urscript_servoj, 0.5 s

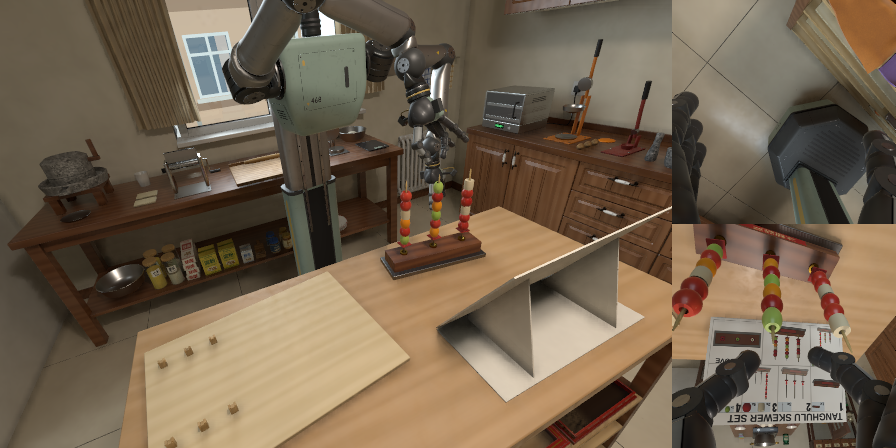R joints 121 -2 -106 107 -70 2 107, 484 89 1158, 39 4 -92, -4 100 3, 39, tips 0 -29 145, 23 101 131, 0 27 147, -23 102 129. L joints 58 93 -128 122 -12 -30 -146, 207 441 810, 17 2 -99, 49 -87 7, 126, tips 0 76 145, 23 -74 147, 0 -74 147, -23 -74 147. Torso joints 856. Base. Camera 1011 -546 1431, -75 44 -50, 55 83 -9
servoj([2.1110, -0.0410, -1.8515, 1.8670, -1.2198, 0.0358, 1.8723]) # right
rq_move(177) # right
set_thumb([0.000, -0.029, 0.145]) # right
set_index([0.023, 0.101, 0.131]) # right
set_middle([0.000, 0.027, 0.147]) # right
set_ring([-0.023, 0.102, 0.129]) # right
servoj([1.0178, 1.6213, -2.2425, 2.1244, -0.2048, -0.5292, -2.5510]) # left
rq_move(0) # left
set_thumb([0.000, 0.076, 0.145]) # left
set_index([0.023, -0.074, 0.147]) # left
set_middle([0.000, -0.074, 0.147]) # left
set_ring([-0.023, -0.074, 0.147]) # left
set_torso([0.856])
set_base([0.000, 0.000, 0.0000])

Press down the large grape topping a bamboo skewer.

servoj([2.2059, -0.1450, -1.8631, 1.6688, -1.2407, 0.3467, 2.0223]) # right
set_index([0.023, 0.104, 0.128]) # right
set_base([0.000, 0.000, 0.0003])
